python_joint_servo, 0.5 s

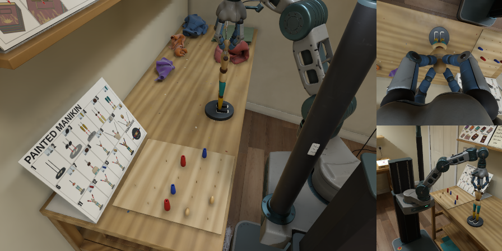R joints -22 -32 30 49 7 101 -100, 475 413 344, -1 2 -100, -84 54 2, 27, tips 0 -21 156, 23 0 158, 0 25 157, -23 0 157. Torso joints 591. Base. Camera -446 306 758, 70 20 -68, 28 -96 0
arm.servo_j([-0.387, -0.551, 0.517, 0.851, 0.121, 1.762, -1.751])
arm.gripper.move(0.027)
arm.move_thumb(0.000, -0.021, 0.156)
arm.move_index(0.023, 0.000, 0.158)
arm.move_middle(0.000, 0.025, 0.157)
arm.move_ring(-0.023, 0.000, 0.157)
torso.move(0.591)
base.move(0.000, 0.000, 0.000)

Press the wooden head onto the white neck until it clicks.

arm.servo_j([-0.413, -0.517, 0.523, 0.802, 0.097, 1.804, -1.735])
arm.gripper.move(0.013)
arm.move_thumb(0.000, -0.018, 0.155)
arm.move_index(0.018, 0.001, 0.156)
arm.move_middle(0.000, 0.018, 0.154)
arm.move_ring(-0.018, 0.001, 0.155)
